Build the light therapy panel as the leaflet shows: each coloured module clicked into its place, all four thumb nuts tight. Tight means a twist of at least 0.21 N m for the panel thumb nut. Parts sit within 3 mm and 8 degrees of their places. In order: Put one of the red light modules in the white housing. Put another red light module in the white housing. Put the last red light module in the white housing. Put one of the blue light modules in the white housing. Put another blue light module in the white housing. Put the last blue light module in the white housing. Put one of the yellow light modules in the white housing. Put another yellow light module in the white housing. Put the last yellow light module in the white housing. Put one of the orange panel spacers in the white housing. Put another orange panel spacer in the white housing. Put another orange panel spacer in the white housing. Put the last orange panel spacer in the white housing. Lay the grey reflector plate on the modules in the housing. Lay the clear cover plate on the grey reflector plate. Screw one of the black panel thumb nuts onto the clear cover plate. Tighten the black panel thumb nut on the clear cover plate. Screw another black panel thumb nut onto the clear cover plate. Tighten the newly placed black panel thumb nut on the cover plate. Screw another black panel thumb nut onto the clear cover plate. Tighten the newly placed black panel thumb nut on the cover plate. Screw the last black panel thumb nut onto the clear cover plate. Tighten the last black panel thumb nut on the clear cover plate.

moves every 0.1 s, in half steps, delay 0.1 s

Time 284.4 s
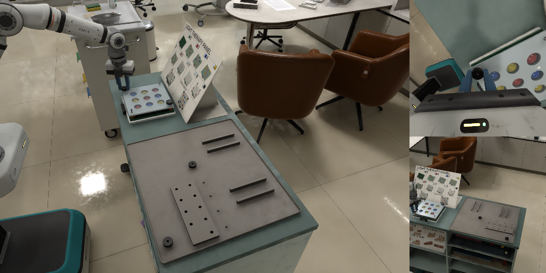C542 R414681528500600501598500480025e344584477

R498500500500602500500
R498500500500602500500
R498500500500602500500
R498500500500604500500
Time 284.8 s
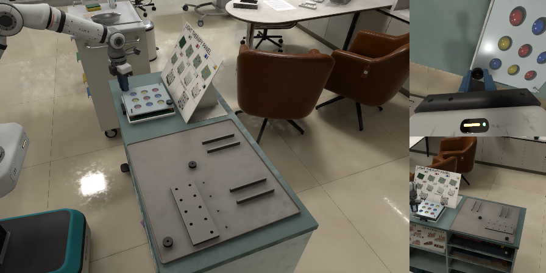C542 R412681526501600501564500423025e344583477

R498500500500604500500
R498500500500602500500
R498500500500602500500
R498498500500604500500
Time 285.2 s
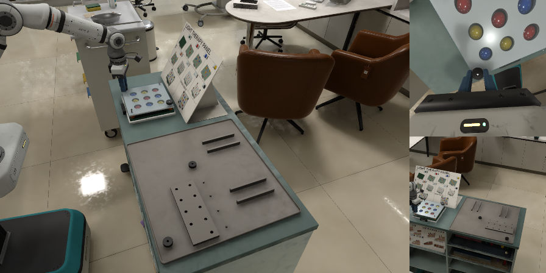C542 R408681526502600500483500402025e344583477

R498498500500604500500
R498498500500602500500
R498498500500602500500
R498500500500604500500
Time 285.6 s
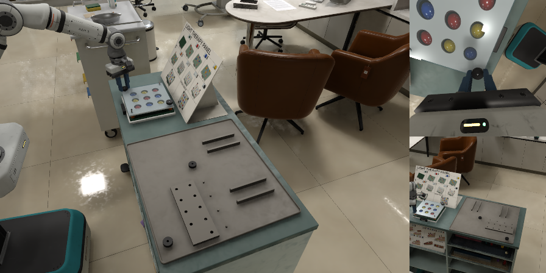C542 R406681529501600498419500442025e344584478

R500500500500602500500
R500500500500592500500
R500498500500580500500
R500498500500564500500
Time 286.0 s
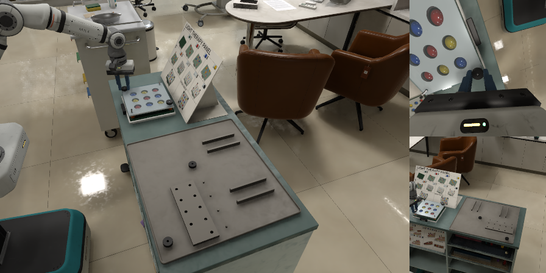C542 R406681531500600498400500499025e344584478

R500500500500550500500
R500500500500530500500
R500500500500512500500
hold
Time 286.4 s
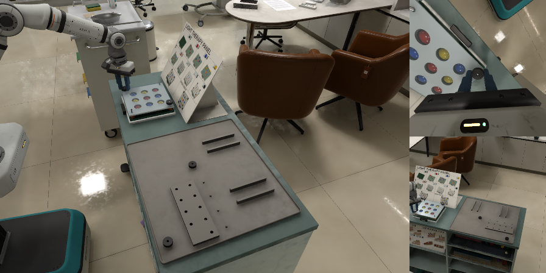C542 R407681533499600498404500528027e344584478

hold
R500500500500502500519
hold
hold
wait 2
